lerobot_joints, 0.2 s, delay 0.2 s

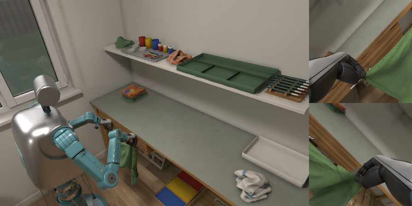R joints 23 36 -29 127 15 -82 38, 471 -203 845, 8 1 -100, 99 7 8, 0, tips 16 45 122, 21 57 125, 3 53 123. L joints 25 21 -41 119 0 -84 41, 470 108 813, 9 -1 -100, -99 8 -9, 0, tips 13 -50 120, 22 -50 123, 5 -56 125. Torso joints 274. Base. Camera -101 -1198 1875, 54 66 -52, 73 -67 -9
{"right_j1.pos": 22.6, "right_j2.pos": 35.6, "right_j3.pos": -28.8, "right_j4.pos": 126.8, "right_j5.pos": 15.2, "right_j6.pos": -82.4, "right_j7.pos": 38.4, "right_grip.pos": 0, "right_thumb_x.pos": 15.6, "right_thumb_y.pos": 44.9, "right_thumb_z.pos": 122.1, "right_index_x.pos": 21.1, "right_index_y.pos": 57.1, "right_index_z.pos": 125.2, "right_middle_x.pos": 3.3, "right_middle_y.pos": 52.5, "right_middle_z.pos": 123.3, "left_j1.pos": 25.1, "left_j2.pos": 20.9, "left_j3.pos": -40.9, "left_j4.pos": 119.2, "left_j5.pos": 0.0, "left_j6.pos": -84.2, "left_j7.pos": 41.4, "left_grip.pos": 0, "left_thumb_x.pos": 13.2, "left_thumb_y.pos": -50.1, "left_thumb_z.pos": 120.5, "left_index_x.pos": 21.6, "left_index_y.pos": -50.1, "left_index_z.pos": 123.3, "left_middle_x.pos": 5.3, "left_middle_y.pos": -56.5, "left_middle_z.pos": 124.6, "t1.pos": 274.4, "forward.pos": 0.0, "left.pos": 0.0, "turn_left.pos": 0.0}

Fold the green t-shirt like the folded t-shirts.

{"right_j1.pos": 22.6, "right_j2.pos": 35.6, "right_j3.pos": -28.8, "right_j4.pos": 126.9, "right_j5.pos": 15.2, "right_j6.pos": -82.5, "right_j7.pos": 38.4, "right_grip.pos": 0, "right_thumb_x.pos": 20.8, "right_thumb_y.pos": 77.2, "right_thumb_z.pos": 102.9, "right_index_x.pos": 19.5, "right_index_y.pos": 30.0, "right_index_z.pos": 111.2, "right_middle_x.pos": 4.7, "right_middle_y.pos": 43.5, "right_middle_z.pos": 117.9, "left_j1.pos": 25.1, "left_j2.pos": 20.9, "left_j3.pos": -40.9, "left_j4.pos": 119.3, "left_j5.pos": 0.0, "left_j6.pos": -84.3, "left_j7.pos": 41.4, "left_grip.pos": 0, "left_thumb_x.pos": 20.0, "left_thumb_y.pos": -78.2, "left_thumb_z.pos": 102.4, "left_index_x.pos": 19.1, "left_index_y.pos": -31.2, "left_index_z.pos": 112.2, "left_middle_x.pos": 5.2, "left_middle_y.pos": -43.2, "left_middle_z.pos": 117.9, "t1.pos": 274.4, "forward.pos": -3.3, "left.pos": 0.0, "turn_left.pos": 0.0}
